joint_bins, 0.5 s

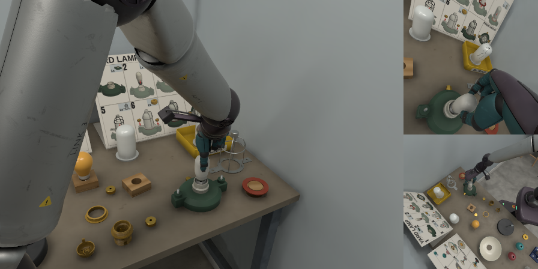R joints 28 27 22 105 36 24 -70, 563 -3 120, 0 0 -100, 87 50 0, 18, tips 15 23 124, 15 67 126, 6 45 63, -10 43 56, -22 41 51. Torso joints 586. Camera 6 -278 558, 77 39 -50, 48 -87 6

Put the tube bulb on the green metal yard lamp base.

128 128 128 128 128 128 128 59 118 118 129 136 139 130 128 128 131 128 128 131 128 128 129 128
